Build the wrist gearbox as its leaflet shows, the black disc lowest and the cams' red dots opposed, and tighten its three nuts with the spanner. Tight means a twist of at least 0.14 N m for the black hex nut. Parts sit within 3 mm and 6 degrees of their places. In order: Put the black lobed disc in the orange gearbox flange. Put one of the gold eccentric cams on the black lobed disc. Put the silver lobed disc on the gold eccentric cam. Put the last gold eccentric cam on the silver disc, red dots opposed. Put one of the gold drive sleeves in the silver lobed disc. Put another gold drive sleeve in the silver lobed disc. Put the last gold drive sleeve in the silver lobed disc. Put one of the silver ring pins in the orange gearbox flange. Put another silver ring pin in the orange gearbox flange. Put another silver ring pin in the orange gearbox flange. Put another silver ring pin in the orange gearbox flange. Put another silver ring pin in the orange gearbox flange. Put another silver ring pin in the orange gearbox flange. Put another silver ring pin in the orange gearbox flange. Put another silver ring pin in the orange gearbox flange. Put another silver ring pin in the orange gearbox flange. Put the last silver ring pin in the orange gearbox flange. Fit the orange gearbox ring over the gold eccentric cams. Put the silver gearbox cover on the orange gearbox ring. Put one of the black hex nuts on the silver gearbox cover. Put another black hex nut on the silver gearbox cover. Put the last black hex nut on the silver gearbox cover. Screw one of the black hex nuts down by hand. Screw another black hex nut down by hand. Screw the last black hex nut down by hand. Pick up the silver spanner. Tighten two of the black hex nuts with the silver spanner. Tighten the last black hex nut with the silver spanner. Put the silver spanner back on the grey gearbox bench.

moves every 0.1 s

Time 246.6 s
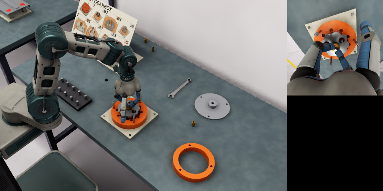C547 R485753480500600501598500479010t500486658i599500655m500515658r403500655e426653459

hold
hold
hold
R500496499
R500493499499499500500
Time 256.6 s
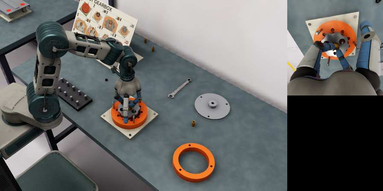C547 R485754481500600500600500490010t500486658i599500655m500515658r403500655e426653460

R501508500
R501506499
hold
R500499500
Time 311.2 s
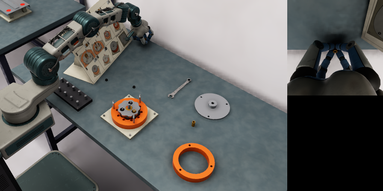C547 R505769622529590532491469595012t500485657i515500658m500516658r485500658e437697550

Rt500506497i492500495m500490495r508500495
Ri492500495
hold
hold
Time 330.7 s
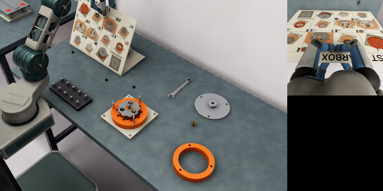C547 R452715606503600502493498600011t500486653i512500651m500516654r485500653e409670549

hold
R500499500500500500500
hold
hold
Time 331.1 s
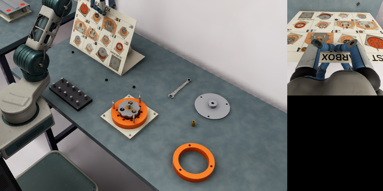C547 R452715606502600501493499600011t500486653i512500651m500516653r485500653e410671550

hold
hold
hold
Rt500505497
R500499500500500500500
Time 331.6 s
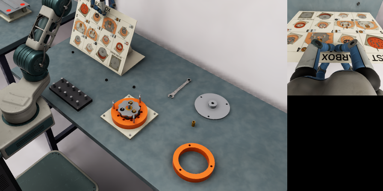C547 R451715606502600501493499600011t500486653i512500651m500516654r485500653e410671549

Ri490500495
Rm500487493
hold
hold
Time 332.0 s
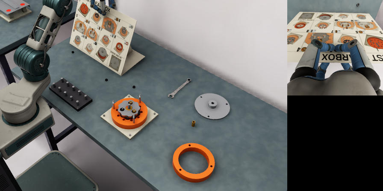C547 R451715606501600501493499600011t500487652i512500651m500516654r485500653e410671550

hold
R501501501t500504498i491500495m500489494r511500494
Rt500502499i496500498m500495498r505500498
Rt500499500i501500500m500501500r499500500
Rt500497500i503500500m500503500r497500500
R500500500t500495501i505500501m500505500r495500500
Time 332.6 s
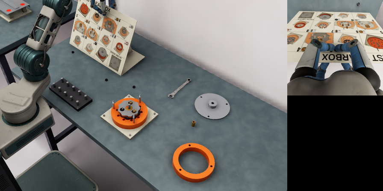C547 R452715606501600501493499600013t500486652i513500651m500518654r483500654e410671550

Rt500485503i516500504m500514502r486500502
Rt500485504i517500505m500517503r482500503
Rt500487504i515500505m500513503r482500503
Rt500493502i509500503m500506502r491500502
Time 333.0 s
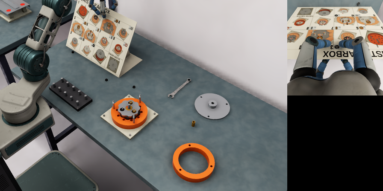C547 R451715606502600501493499600046t500469657i530500656m500534657r465500657e410671549

Rt500496501i505500502r498500501
Ri503500501r502500500
hold
Rt500499500
Ri501500500
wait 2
R505497506502500498500t500490500i510500500m500510500r491500500
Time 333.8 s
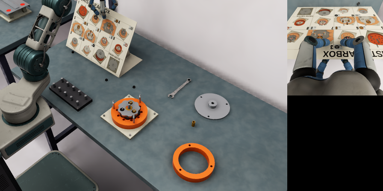C547 R452715606502600502493498600050t500465657i535500657m500534658r465500657e410671549

R509494511505500496500r490500500
R510488511507500494500
R508482509508500493500i504500500r496500500
R507478508509500493500
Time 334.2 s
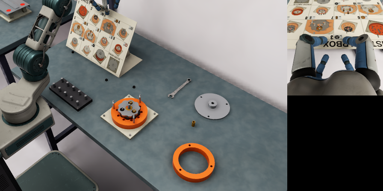C547 R456709611511599512492489599070t500456657i544500658m500544658r456500657e410671549

R507478508508500493500
R503482504506500494500
R497487498504500496500
R489493488501500500500
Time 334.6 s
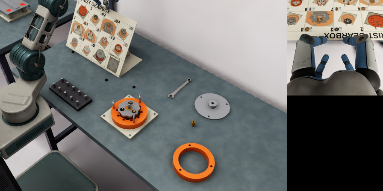C547 R456702612518596519491482598070t500456657i544500658m500544658r456500657e407669547

R482499479497500504500
R475504471493500506500
R470508466492500507500
R468515466492500507500
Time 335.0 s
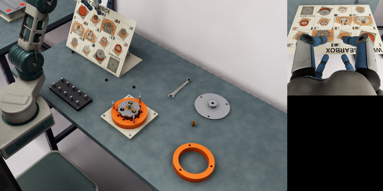C547 R445705599510599511493490599070t500456657i544500658m500544658r456500657e398660538

R470523467493500506500e464494489
R475531474495500504500e460502497
R479534479496500503500e466503496
R486537480497500502500e475502495
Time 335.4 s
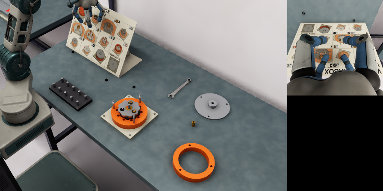C547 R435718589503600505493495600070t500456657i544500658m500544658r456500657e384658534

R488545481497500501500e479499494
R484549482497500501500e482500494
R484549482
R485550482498500501500
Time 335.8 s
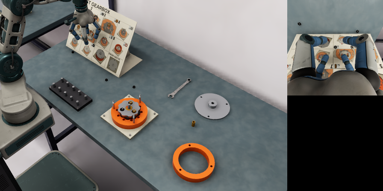C547 R429739581502600503493498600070t500456657i544500658m500544658r456500657e377658531

R484550482
R485548484499500501500
R487544485499500501500
R491540489
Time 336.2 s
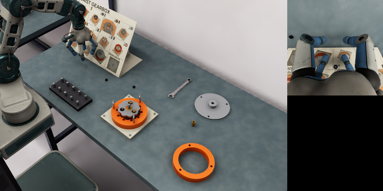C547 R423759574500600501493499600070t500456657i544500658m500544658r456500657e375659531

R494535494499500500500
R497529497
R499523499
R500516500
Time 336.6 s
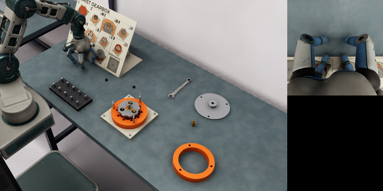C547 R421770573500600500493500600070t500456657i544500658m500544658r456500657e378662534

hold
hold
hold
hold
R503496502
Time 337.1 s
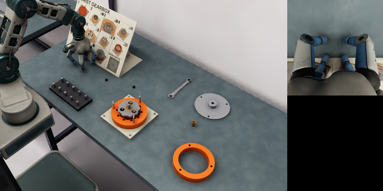C547 R421771573500600500493500600070t500456657i544500658m500544658r456500657e379663534

R506493506
R508495508e504504504
R509499509e505506505
R509500509e506507506
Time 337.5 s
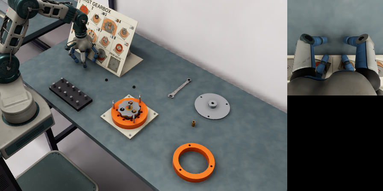C547 R424770575500600500493500600070t500456657i544500658m500544658r456500657e380664536

R509500510
R509500510m500501500
R509500510
R509500510
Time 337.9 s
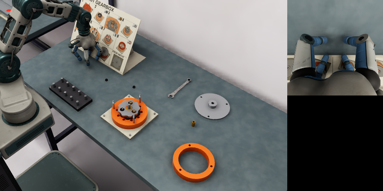C547 R428769580500600500493500600070t500456657i544500658m500544658r456500657e383666538

R508500509
R504500505
R502500502
hold
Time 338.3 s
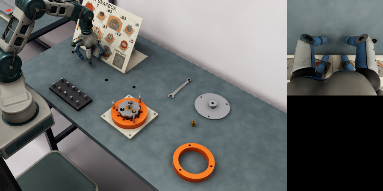C547 R430769582500600500493500600070t500456657i544500658m500544658r456500657e385667540

hold
hold
R496494494
R493486487t500506500i494500500m500494500r505500500
R493479477500502500500t500512500i488500500m500488500r512500500
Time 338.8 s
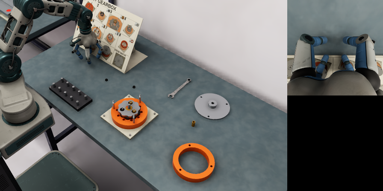C547 R429767580500600500493500600068t500457657i544500658m500544658r456500657e383665538

R497477470500505500500t500512500i488500500m500488500
R505476461500509500500t500512500i488500500m500487500r512500500
R513475454499512501500t500512500i488500500m500487500r512500500
R517474450499514501500t500501499i497500499m500497499r502500499
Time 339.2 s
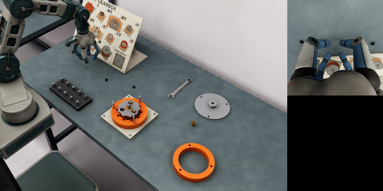C547 R430756564500600501505499600038t500472658i529500658m500529658r471500657e378658527

R518475451499514500500t500507497i489500496m500489496r510500496
R516476454499514500500t500501499i498500499m500498499r501500499
R514479459499512501500t500508498i489500496m500489496r511500497
R511485469500509501500t500511496i484500493m500484493r516500494
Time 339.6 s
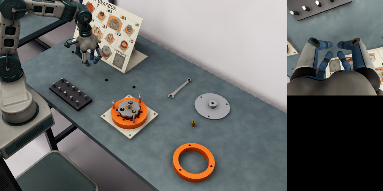C547 R437746545500600500524500597026t500477656i522500655m500522656r476500655e375654519

R508490480500506500500t500514494i480500490m500480490r521500490
R504495490499503500500t500495502i505500503m500505503r495500503
Rt500497502i502500502m500502502r498500502
Rt500490505i512500506m500512506r488500506
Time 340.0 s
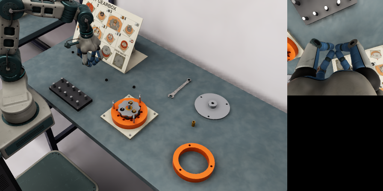C547 R439744539500600500530500596016t500481655i515500653m500515654r484500654e375653517

Rt500500501i501500501m500501501r500500501
Rt500505498i494500497m500493497r507500497
Rt500508496i488500494m500488494r512500494 B500500502
Rt500497502i506500503m500506503r494500503 B499500507
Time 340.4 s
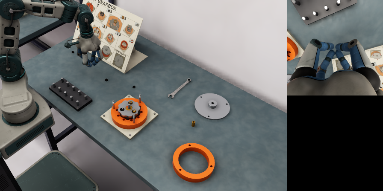C547 R439744540500600500529500596009t500484654i513500652m500512653r487500653e375653517

Ri510500505r490500505 B498500516
B497500525
B496500533
R499500500 B495500540
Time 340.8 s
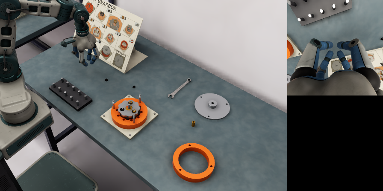C547 R432744544500600500523500597025t500478657i522500657m500522657r478500657e371653517

B494500546
B493500553
B493500559
R500499501 B492499564
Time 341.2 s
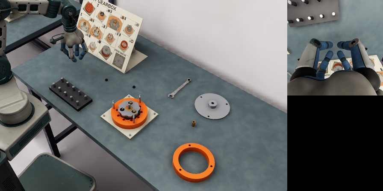C547 R416744552500600500507500600026t500478657i522500657m500522658r478500657e359653516

B491499569
R499500500 B491499573
B491499576
B490499579
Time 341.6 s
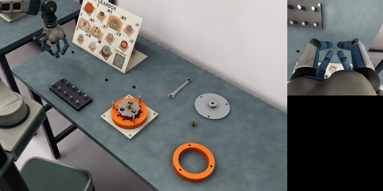C547 R391744560500600500485500599026t500478657i522500657m500522658r478500657e344653512

B490499581
B490499582
B490499581
B490499580
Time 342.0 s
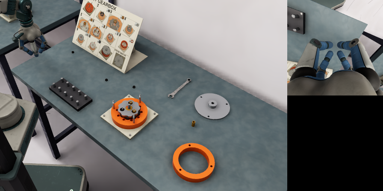C547 R363744561500600500461500592026t500478657i522500657m500522658r478500657e329653503

B490499579
B490499577
B491499573
B491499569
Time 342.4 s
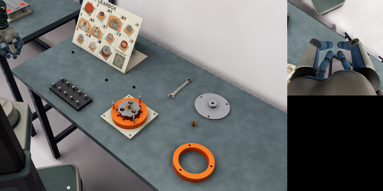C547 R336744555500600500440500580026t500478657i522500657m500522658r478500657e317653491

B492499565
B493499559
B493499553
R501500501 B494499546
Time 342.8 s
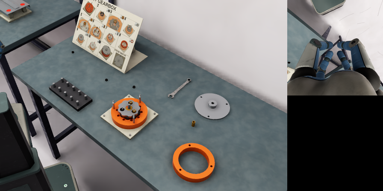C547 R317744547500600500426500567026t500478657i522500657m500522658r478500657e310653480

B495500540
B496500533
R501500500 B497500525
B498500517
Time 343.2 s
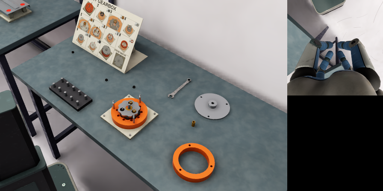C547 R307744541500600500420500559026t500478657i522500657m500522658r478500657e307653473

R501500501 B499500509
B498500501
B491500492
B480500483
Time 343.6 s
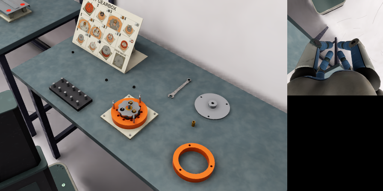C547 R307744539500600500419500559026t500478657i522500657m500522658r478500657e308653471

B469500474
R502499499 B460501466
B452502458
B446502454
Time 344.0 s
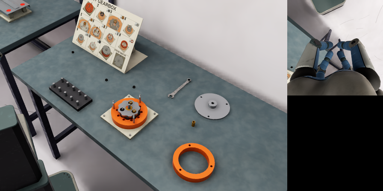C547 R325744528500600500425500566026t500478657i522500657m500522658r478500657e319653461

B440503452
R500500499500501500500 B436503449
B434503448
B434503448
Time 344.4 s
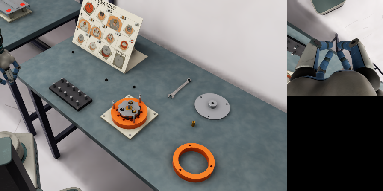C547 R351744507500600500436500577026t500478657i522500657m500522658r478500657e335653441

B436504448
B439503451
B444503458
B450502463
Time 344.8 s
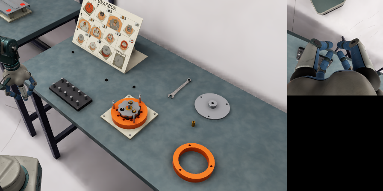C547 R373744482500600500449500586026t500478657i522500657m500522658r478500657e348653420

B458502469
B468501476
B478501484
R499501502500499500500 B488501492
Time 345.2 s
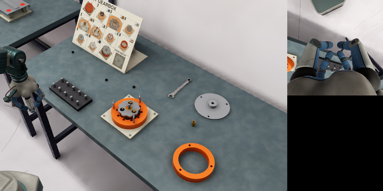C547 R383744469500600500455500589026t500478657i522500657m500522658r478500657e353653408

R499500501 B498501495
B507501490
B514500478
B521500464
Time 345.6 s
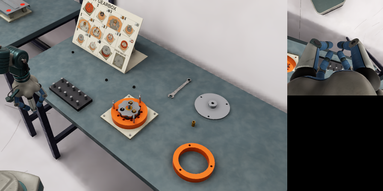C547 R387744470500600500458500591026t500478657i522500657m500522658r478500657e355653410

B527500454
R501501501 B533499445
R501501501500501500500 B538498435
R502500501 B542498429
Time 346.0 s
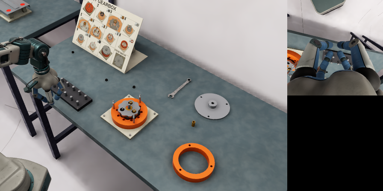C547 R402744480500600500470500595026t500478657i522500657m500522658r478500657e365653428

B545497425
B547497421
R501501500 B548496420
B547496421
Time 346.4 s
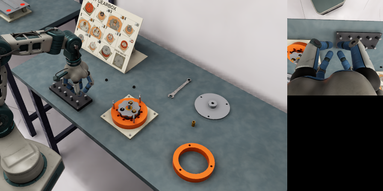C547 R436744493500600500496500600026t500478657i522500657m500522658r478500657e384653450

B546496424
B544496429
B541497434
B537497442
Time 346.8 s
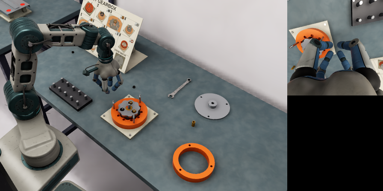C547 R467744497500600500518500598026t500478657i522500657m500522658r478500657e406653467

B532498451
B526498461
R499499500 B519499471
B512499482
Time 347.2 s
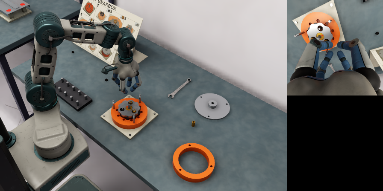C547 R485744496500600500531500595026t500478657i522500657m500522658r478500658e421653474

B505499493
R498500500
hold
R500500500
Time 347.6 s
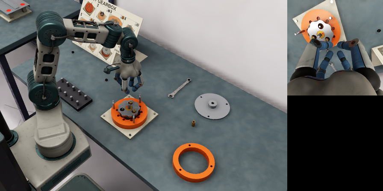C547 R486744496500600500532500595026t500478657i522500657m500522658r478500658e422653475

hold
hold
hold
R509500497 B500500500
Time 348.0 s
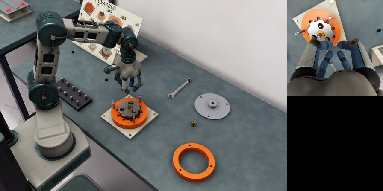C547 R486744496500600500532500595026t500478657i522500657m500522658r478500657e422653475

R519501492
R532502487
R542503483
R549505480
